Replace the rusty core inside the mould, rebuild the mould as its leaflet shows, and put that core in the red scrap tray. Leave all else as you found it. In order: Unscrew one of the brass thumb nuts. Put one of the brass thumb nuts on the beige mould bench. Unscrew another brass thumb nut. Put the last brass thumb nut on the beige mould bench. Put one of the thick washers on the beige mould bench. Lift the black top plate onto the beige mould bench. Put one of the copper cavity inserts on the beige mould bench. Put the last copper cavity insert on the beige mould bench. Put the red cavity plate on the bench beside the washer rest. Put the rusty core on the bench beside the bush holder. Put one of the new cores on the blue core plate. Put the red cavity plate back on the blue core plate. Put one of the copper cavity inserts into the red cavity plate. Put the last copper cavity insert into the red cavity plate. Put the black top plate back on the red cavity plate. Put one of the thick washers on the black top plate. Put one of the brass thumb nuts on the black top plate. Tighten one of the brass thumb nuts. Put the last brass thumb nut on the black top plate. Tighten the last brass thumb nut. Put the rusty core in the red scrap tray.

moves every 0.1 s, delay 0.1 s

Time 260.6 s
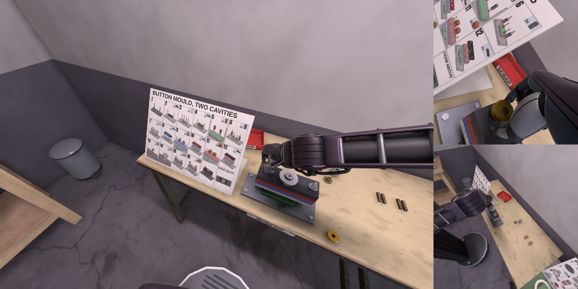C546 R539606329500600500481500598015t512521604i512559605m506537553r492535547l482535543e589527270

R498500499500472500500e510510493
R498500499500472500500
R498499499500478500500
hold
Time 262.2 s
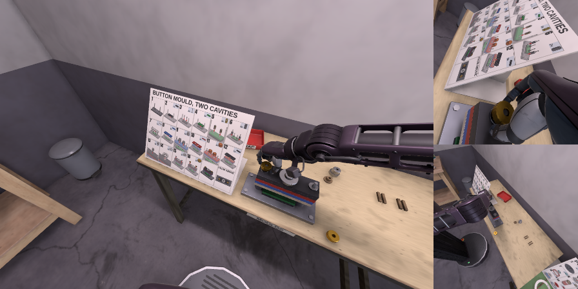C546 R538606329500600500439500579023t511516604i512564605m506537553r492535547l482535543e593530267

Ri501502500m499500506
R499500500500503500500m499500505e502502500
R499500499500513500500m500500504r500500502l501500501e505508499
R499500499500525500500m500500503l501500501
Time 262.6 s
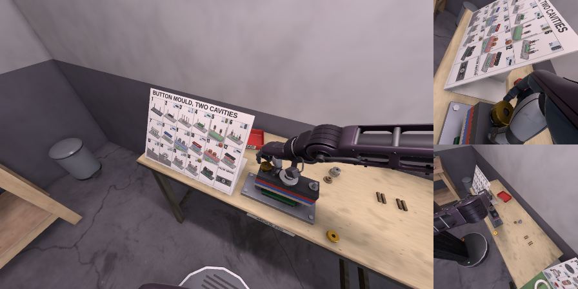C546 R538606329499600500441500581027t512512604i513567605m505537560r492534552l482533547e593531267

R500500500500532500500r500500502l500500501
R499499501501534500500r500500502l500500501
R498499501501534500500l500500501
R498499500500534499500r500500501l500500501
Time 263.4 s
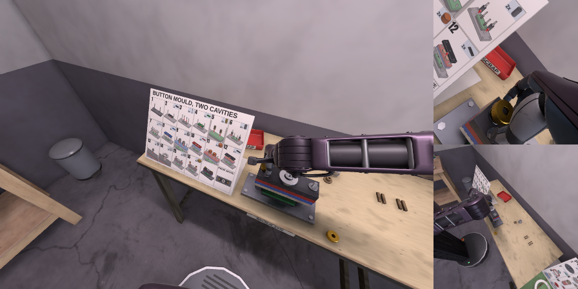C546 R539606329499600500523500597028t512512604i513567605m505537562r492534556l482533550e590536274

R498499499500533499500e462473518
R499500499500533499500e459473517
R499500500500534500500e460478515
R499500500500533500500e460482513
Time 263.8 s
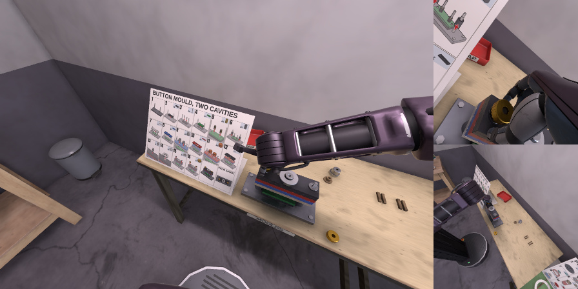C546 R539606328500600500562500579028t512512604i513567605m505537562r492534556l482533550e576527281

R499499500499534500500e461485511
R499499500499533499500e466491510
R498499500500534499500
R499500499500530500500
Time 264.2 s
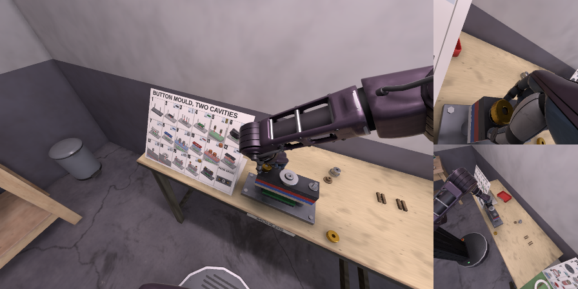C546 R540606328500600500590500544028t512512604i513567605m505537562r492534556l482533550e562522285

R499500499500519500500
R500500499500508500500
hold
Rt501505500i500495500
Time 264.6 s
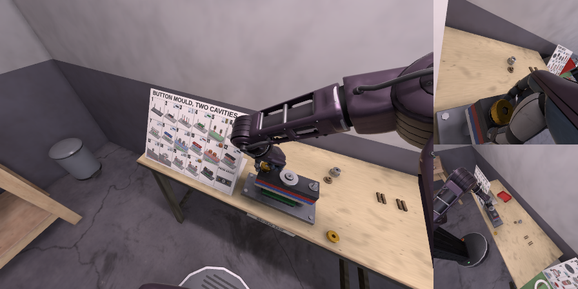C546 R539606328500600500598500522028t512512604i513567605m505537562r492534556l482533550e558523287

hold
Rt501505500i500495500
Rt500504500i500495500
Rt500504500i500495500
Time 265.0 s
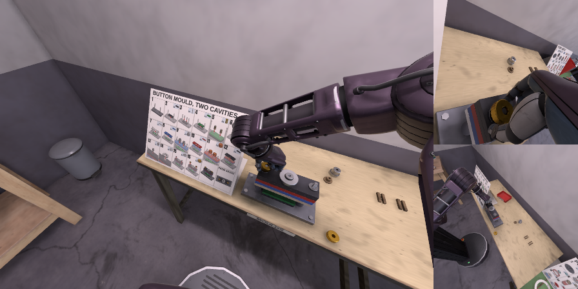C546 R540606328500600500597500522020t513517604i513562605m505537562r492534556l482533550e558523288

Rt500504500i500497500
Rt500501500i500500499
Rt500505499i500493499r500500499l500500499
Rt500510497i501487497m500500497r500500498l500500498
Rt501514496i502483496r500500497l501500498
Rm500500497l501501498
Rt501514497m500500497r500500498l501501498
Rr500500498l500500498
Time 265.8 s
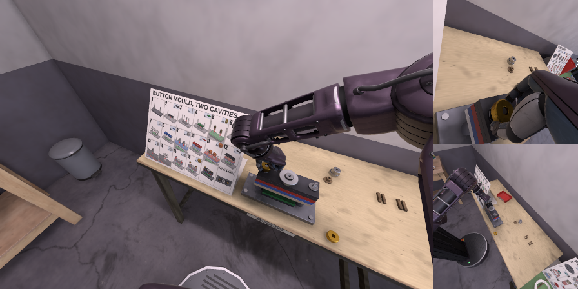C546 R540606328500600500597500522015t513520604i513558605m505537559r492534553l483533548e558524287

Rm500500497r500500498l500500498
hold
Rm500500498r500500498l500500498
Rm500500498r500500498
hold
R498498500
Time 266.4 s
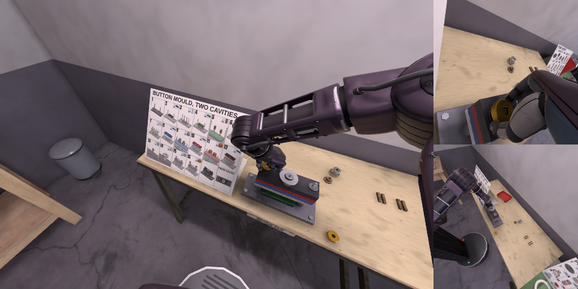C546 R540606328500600500597500522015t513520604i513558605m505537554r492534549l482533544e558524287

Rm500501499r500501499l500501499
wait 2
R499498499500490500500
R499498499500480500500r499501499l500501499
R499498499500473500500e510490491
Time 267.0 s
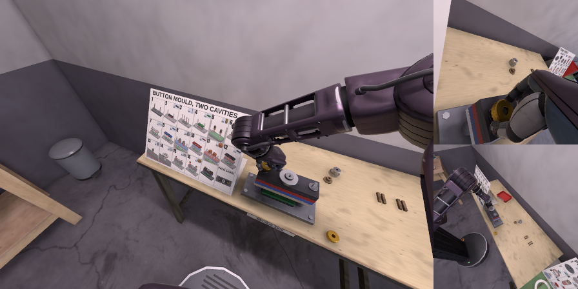C546 R540606328500600500596500529015t513520604i512559605m505538553r492534548l482534543e559523287

R499498499500472499500
R499498500500472499500
R499498500500473500500
R498498499500473500500
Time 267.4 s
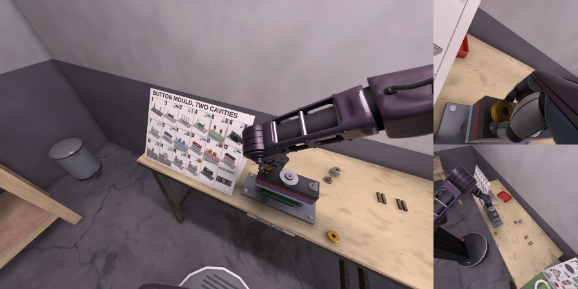C546 R540606328500600500579500562016t513520604i512559605m505538553r491535547l482535543e563520284

R498498499500473500500e528506490
R498498499500472500500e536515489
R499498500501472501500
R498498499501473501500
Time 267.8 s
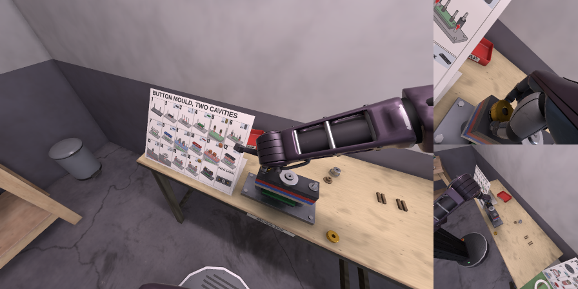C546 R539606328500600499552500586016t513520604i512559605m505538553r491535547l482535542e573522280

R498497499501473500500
R498497499500473500500t499514496r500501500
R498497499500473500500
R498498499500473500500
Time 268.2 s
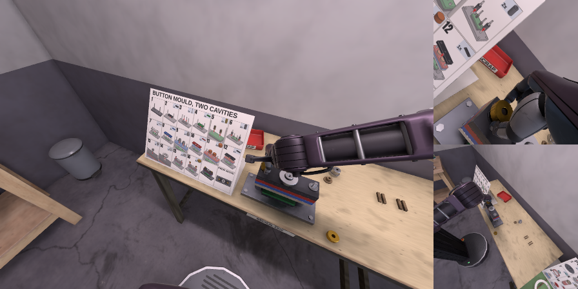C546 R539606329500600500518500598016t513520604i512559605m505538553r491536547l482535542e581524275

R498498499500472500500e518505487
R498497499500473500500e518508487
R498497499500473500500e517509488
R499498499500473500500e514508490
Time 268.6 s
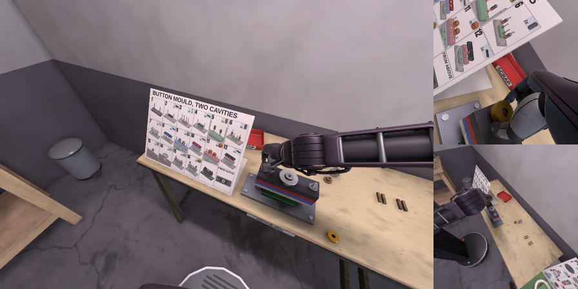C546 R539605329500600500482500598016t511520604i512559605m505538553r491536547l482535542e588526270

R499498499500472500500e512507492
R499497499500472500500e510507493
R498497499500474500500t502514496
R498497499500482500500
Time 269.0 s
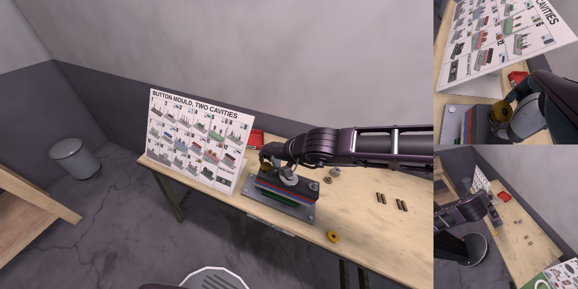C546 R538605329500600499448500586016t512520604i512559605m505538553r491536547l482535542e592529267

hold
hold
hold
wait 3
R498499499
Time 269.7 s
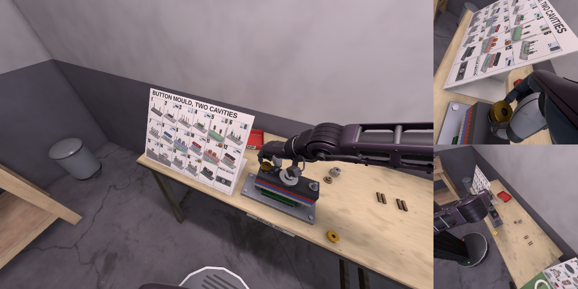C546 R538605329500600499439500579016t512520604i512559605m505538553r491536547l482535542e593530267

hold
hold
hold
R498499499
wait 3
Rt501510498i502489497
Rt500503499i500497499
Rt500499500i500501500
Rt500497500i500503500
Rt500495500i500505500
R499500500t500493500i500507500m500499504r500499504l500499501
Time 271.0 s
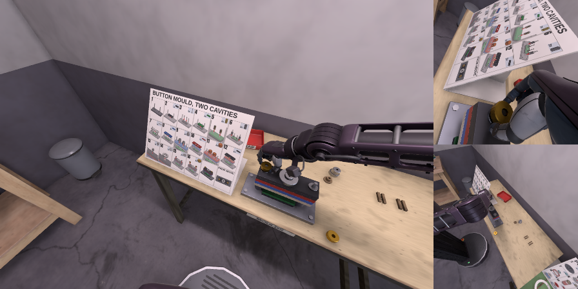C546 R538605329500600500439500579019t512518604i512561605m505538553r491536547l482535542e593530267

Rt500495500i500505500m500498506r500499503l500498504
Rm500499506r500498505l501497504
R499500499500503500500m500500505r500499504l501499505
R499499498500513500500r500499504e504505498
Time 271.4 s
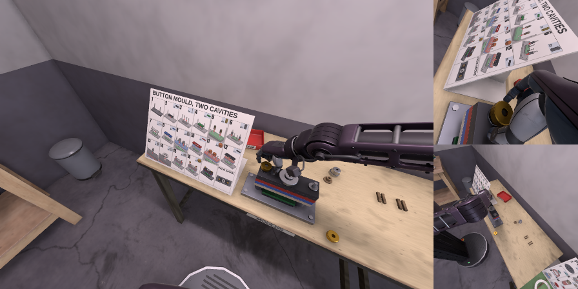C546 R538605329500600499439500579027t512512604i512567605m505536559r491534551l482533546e593530267

R498498498500525500500r500500502
R499498499501532500500m500500501r500500502l500500501
R498499500501534500500r500500501l500500501
R498499501501534500500
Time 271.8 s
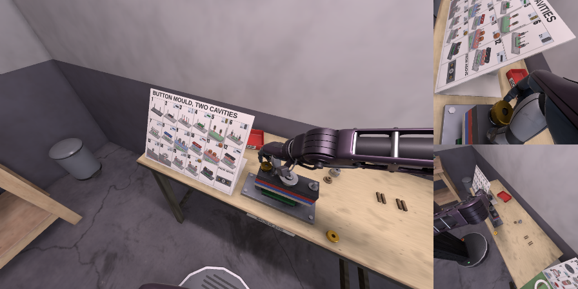C546 R538605329500600499462500592028t512511604i512567605m505537562r491534555l482533549e594532267

R498500501500534500500
R499500500500534500500
R498500499500534500500e481498518
R498500499500534500500e475490519
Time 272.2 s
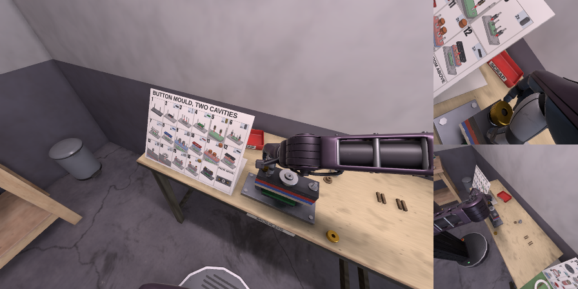C546 R539605329499600500506500600028t512511604i512567605m505536562r491534555l482533550e591535272

R498500499500533499500e467479519
R498500500500533499500e465479519
R499500500500534499500e463480517
R499500500500534500500e460479515
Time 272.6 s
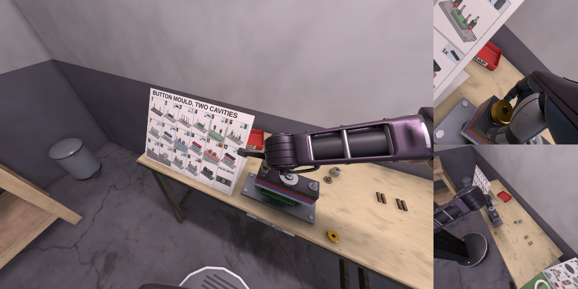C546 R539605328500600500548500588028t512511604i512567605m505536562r491534555l482533550e580529279

R499500500500534500500e458480513
R499499500500533500500e460482511
R499500499499533499500e465491510
R499500500500534499500
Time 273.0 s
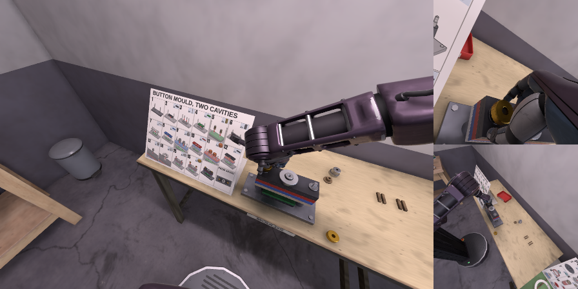C546 R540606328499600501581500559028t512511604i512567605m505536562r491534555l482533550e566522284

R499500500500531500500
R499499500500520500500
hold
hold
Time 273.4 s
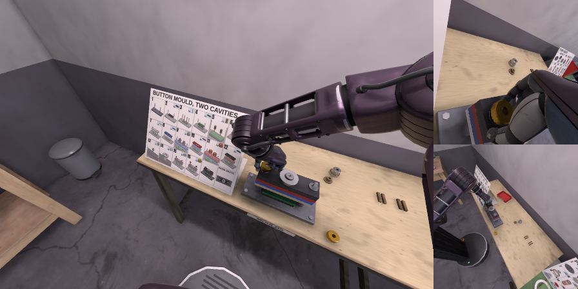C546 R540605328500600500597500523028t512511604i512567605m505536562r491534555l482533550e558523287

Rt500505500i500495500
R499500499
Rt500505500i500495500
Rt500504500i500494500
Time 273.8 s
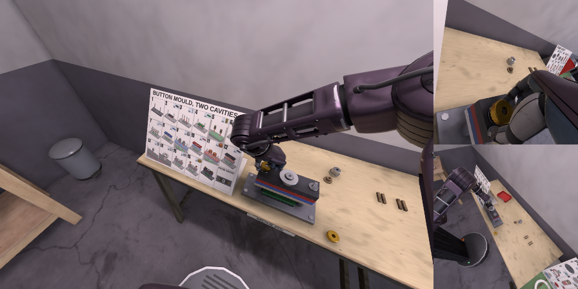C546 R539605328500600500597500522023t512515604i512564605m505536562r491534555l482533550e558523287

Rt500504500
Rt500504500i500499500
Rt500504500
Rt501503500i501494499
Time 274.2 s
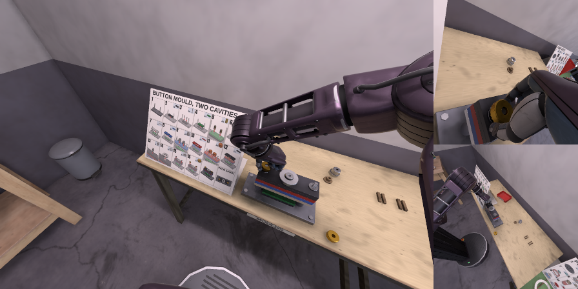C546 R539606328500600500597500522017t512519605i512561606m505536562r491534555l482533550e558523287

Rt501506499i502488498m500500498r500500498l500500499
Rm500500497l500500498
Rt500508498i501488497r500500497l501500498
Rm500500497l501500498
Rt501509498r500500498l501500498
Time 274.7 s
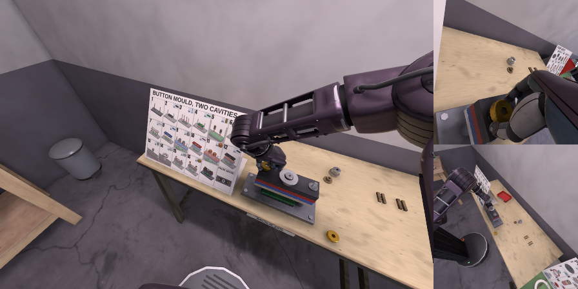C546 R540606328500600500597500522016t512520604i512559605m505536559r491534553l483533547e558523287

Rt501510498i501488498m500500497r500500498l500500498
Rt501511497i502487497r500500498l500500498
Rm500500497r500500498l500500498
Rr500500498
R499499500500498500500t501511498i502486497m500500498r500501498l500501499
R498499500500489500500t501512497i502486496m500501498l500501499
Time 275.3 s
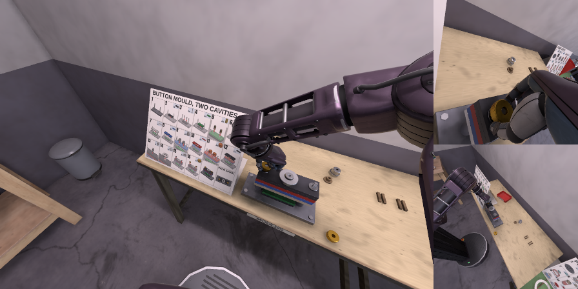C546 R539606328500600500597500523015t512520604i512559606m505537554r492534549l482533544e558523287

R498499500500480500500
R498499499500474500500t502513497i503485496r500501499l500501499
R499498500500472500500t502514497i503483496e513490490
R498498500500472500500r500501499
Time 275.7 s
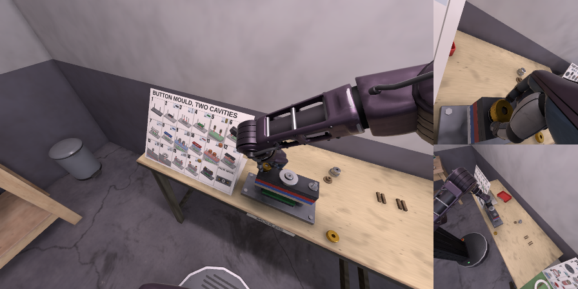C546 R539606328500600500588500547016t513520604i513559605m505538553r492535548l482534543e561522286

R498498500500472500500
R498499500500473500500i502483495r500501499
R498498500500472500500e530508489
R497498500500473500500t501512497i502485496e537517489
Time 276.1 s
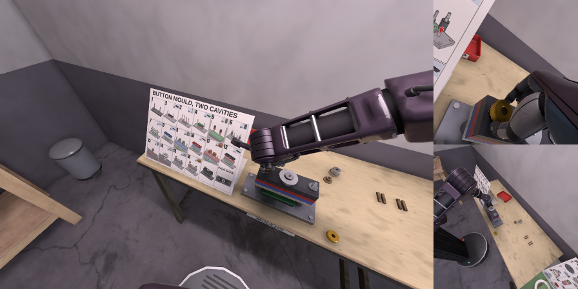C546 R539606328500600500566500575016t513520604i512559606m505538553r492536547l482535543e566519282

R498499500500473501500t501510498i502487497
R498499500501473501500t501512497i503485496
R497498499501472500500t501511498i502487497
R497498499500472500500t500507499i501492498
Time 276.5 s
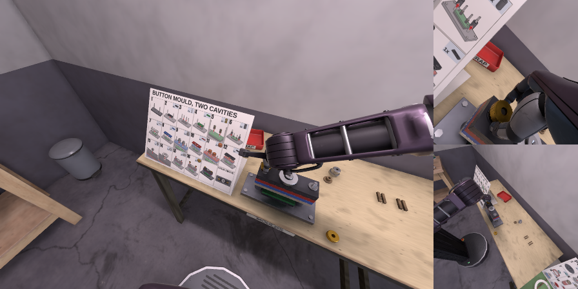C546 R539605329500600500535500594016t512520604i512559606m505538553r492536547l482535543e578524278

R498498499500472500500t501508499i501490498m500500501
R498498499500473500500t502510498i502488497
R498498499500473500500t502512497i502487497e517505487
R498498499500473500500t502513497i503485496m500500499e517507488
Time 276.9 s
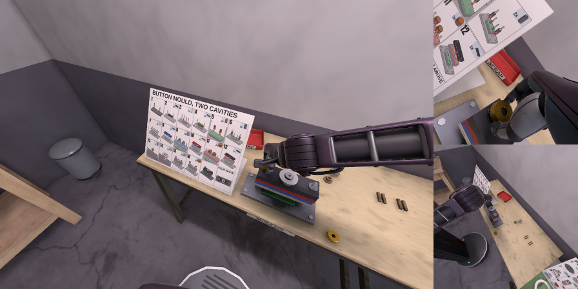C546 R539605329500600500499500600016t512520605i512559606m505537553r492536547l482535543e585524272

R498498499500473501500t502514496i503483495e516509489
R498499499500473501500t502514496e514508491
R497499499499472500500e512509492
R498498498500472500500e510509494
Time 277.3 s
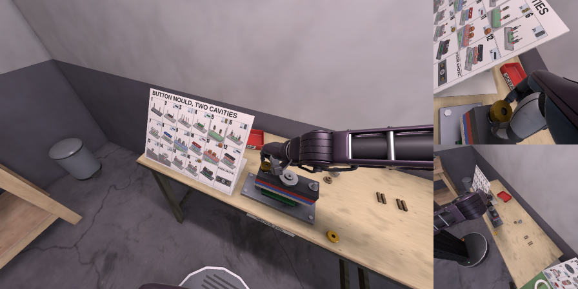C546 R539605329500600500464500593016t512520604i512559606m505537552r492536547l482535543e590528268

R498498498500475500500e507508496
R498498498500484501500
hold
hold
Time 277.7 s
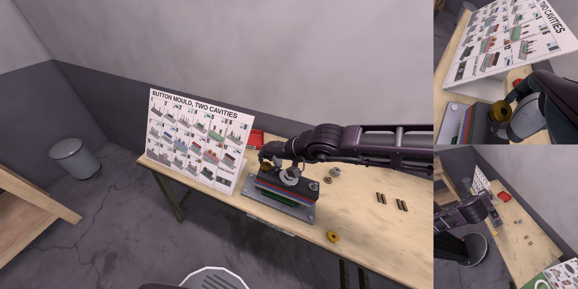C546 R538605329499600500439499579016t512520604i512559605m505537552r492536547l482535543e593530266

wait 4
R498499499500500500500
hold
hold
hold
R498499499500500500500
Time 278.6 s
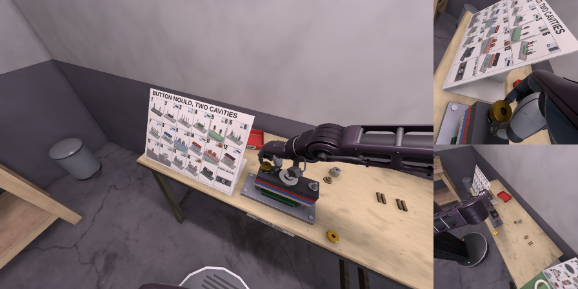C546 R538605329499600501439499579016t513520604i512558605m505537552r492536547l482535543e594531266

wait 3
Ri502486496
R498499499t500506499i501493499
Rt500499500i500501500
Rt500497500i500503500
Rt500496500i500504500
Rt500493500i500507500m500499503r500500501l500499502
Rt500495500m500499506r500498505l500498505
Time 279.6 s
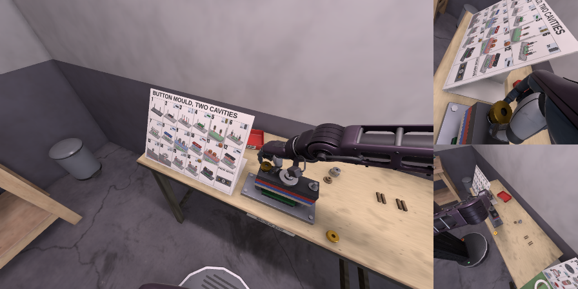C546 R538605329499600501439499579021t512517604i512562606m505537552r492536547l482535543e594531267

Rm500499507r500499504l500499503
Ri501500500m500500505l500500502
R499500499499509499500m500500504r500498503l500500501e501503500
R498499498499521499500r500498503e502506500
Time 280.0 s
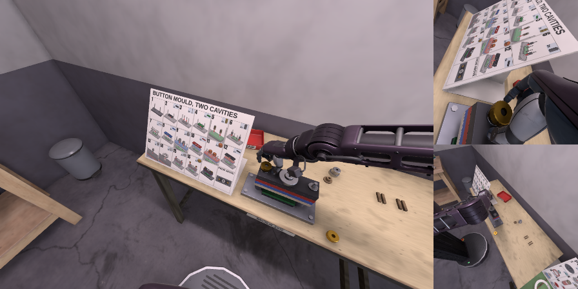C546 R538605329499600501439499579027t512512604i512567606m505536560r492535551l482533547e594531267

R497498498499530499500l500500501
R498498499500534500500r500501502l501500503
R498499500501534500500
R498500500501534500500
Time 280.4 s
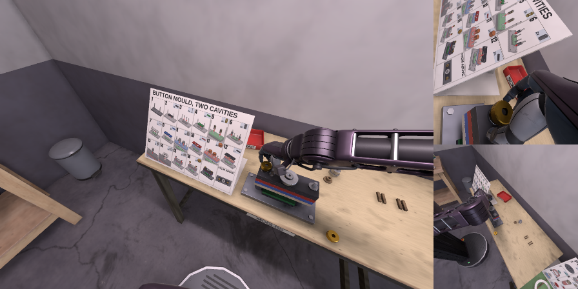C546 R539605329500600499468501595027t512512604i513566606m505536562r492533554l482533548e594533268

R498500501500533500500
R499501500500534500500e482497518
R499501500500534500500
R498500499500534499500e471484519
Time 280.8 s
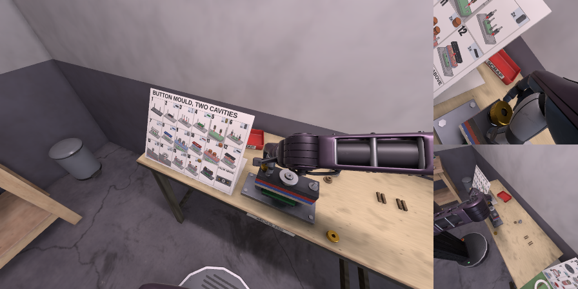C546 R539605329499600500512500599027t512512604i513566606m505536562r492534555l482533550e590535273

R498500499500533500500e464475519
R499499500500534499500e459471517
R499499500500534499500e462479516
R498500499499533500500e460482514
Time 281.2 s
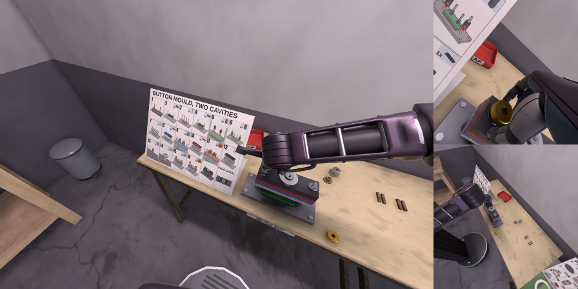C546 R539605329499600500554500584027t512512604i513566606m505536562r492534555l482533550e578528280

R499500499500533500500e459482512
R499500499500533500500e461486510
R499500500500534499500
R499499500500533499500
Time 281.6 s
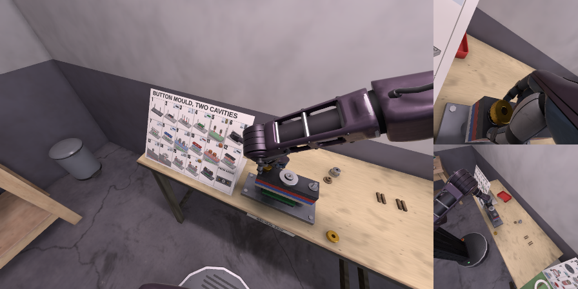C546 R540606328500600500585500553027t512512604i513566606m505536562r492534555l482533550e563521285

R499500500500524500500
R499500499500512500500
hold
Rt501503500i500497500
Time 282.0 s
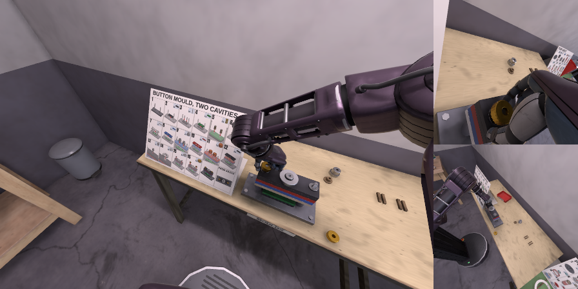C546 R540606328500600500597500523027t512512604i513566606m505536562r492534555l482533550e558523287

Rt501505500i500495500
Rt500505500i500495500
Rt500505500i500494500
Rt500504500i500494500
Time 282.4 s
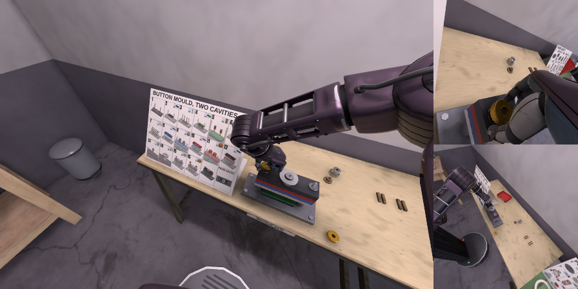C546 R540605328500600500597500522021t513516604i513562606m505536562r492534555l482533550e558523287

Rt500504500i500499500
Rt500504500
Rt500503499i500493498
Rt500508498i501486497m500500498r500500498l500500498
Rt501513496i502481495m500500497
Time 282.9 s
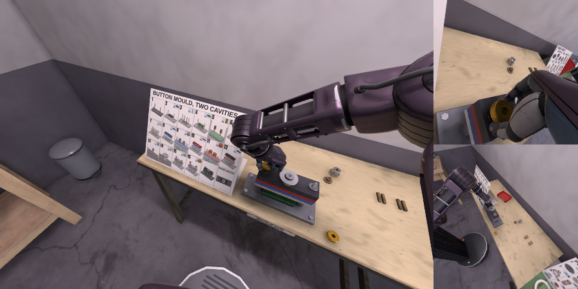C546 R540605328500600500597500523016t513520604i512560605m505536562r492534555l482533550e558523287

Rt501514496r500500497l500500498
Rm500500497l500500498
Rr500500498
Rm500500497r500500498l501500498
Rr500500498
hold
R498499500500497500500m500500498r500500498l500500498
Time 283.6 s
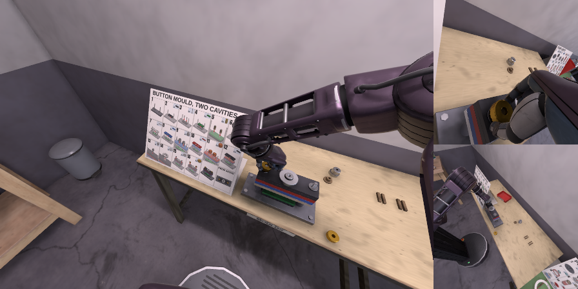C546 R540606328500600500597500523015t513520604i512559605m506536556r492534551l483533546e558523287

R498499500500488500500
R499499500500479500500
R499499499500474500500t501513497m500501499r499501499l500501499
R498498499500473500500e512491491
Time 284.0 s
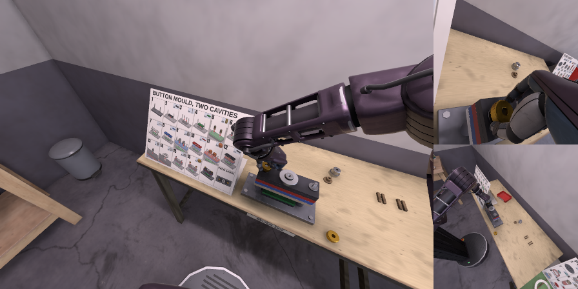C546 R540606328500600500593500536015t513520604i512559605m506536554r492534549l483533544e560522286

R498498499500473500500
R498498499500472500500
R498499499500472500500m500501499r500501499l500501499e522500489
R498499499500472500500e530509489
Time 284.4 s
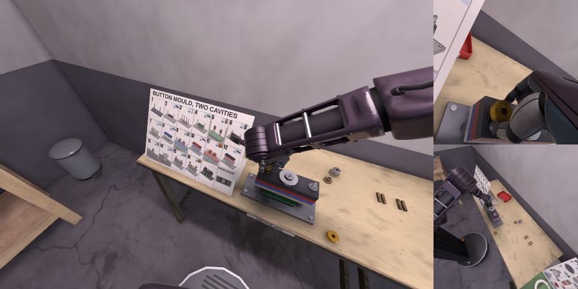C546 R540606328500600500575500566015t513520604i512559605m506537553r491534548l482534544e565520283

R498498499500473500500e536517489
R498498499500473500500
R498498499500473501500
R497498499500473501500
